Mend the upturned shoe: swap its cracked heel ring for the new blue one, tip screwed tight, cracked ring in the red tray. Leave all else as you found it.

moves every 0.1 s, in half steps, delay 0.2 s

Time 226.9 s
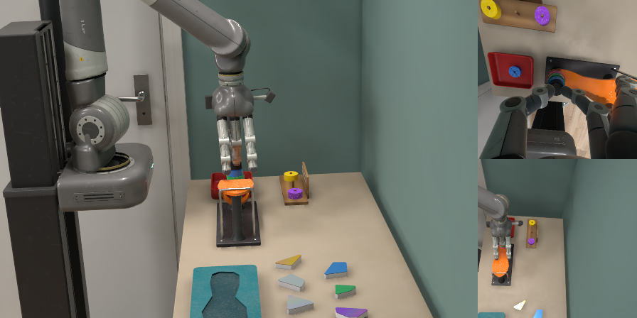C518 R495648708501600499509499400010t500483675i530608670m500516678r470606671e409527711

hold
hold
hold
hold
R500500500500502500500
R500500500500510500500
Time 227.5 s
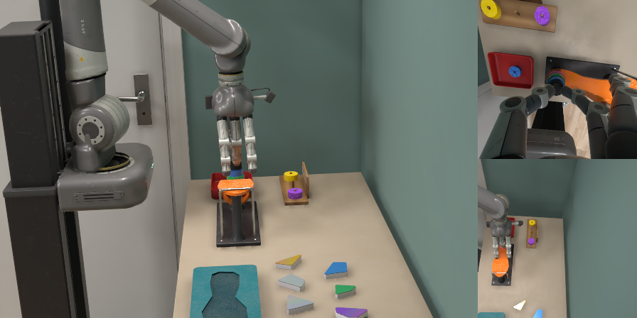C518 R495648708501600499509499400010t500483675i530602674m500516678r470599675e409527711

R500500500500518500500
R500500500500520500500
R500500500500520500500
R500500502500522500500
R500500502500522500500
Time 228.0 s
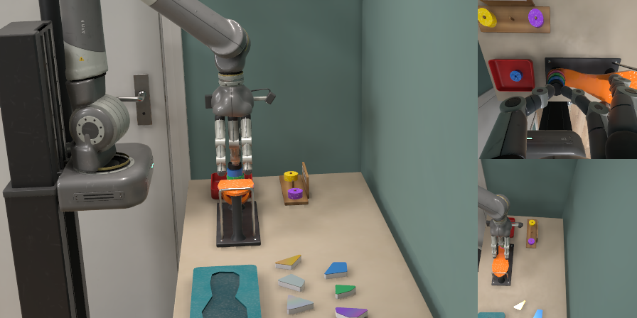C518 R494648708501600499496499400010t500483675i530602674m500516678r470599675e409527712

R500500500500522500500
R500500500500520500500
R500500500500494500500
hold
hold
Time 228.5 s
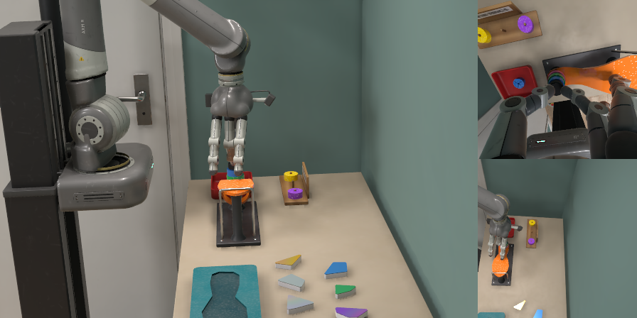C518 R494648708500600499482499402010t500483675i530602674m500516678r470599675e409527712

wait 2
Rt500504498i500499500m500489495r500501499
Rt500499499i500506496m500495497r500508495
Rt500491500i500517488m500506499r500519488
Rt500486501i500520486m500513500r500520486
Rt500487501i500516489m500514501r500517487
Ri500509493m500509501
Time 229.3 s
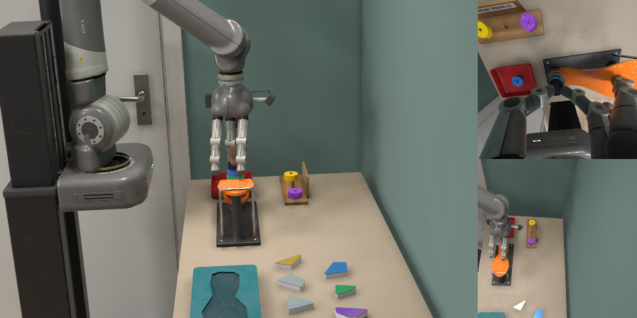C518 R494648708500600499484499401016t500479675i530612667m500518677r470612667e409527712

hold
Ri500501499
Ri500503497
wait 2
R500500500500496500500
R500500500500478500500
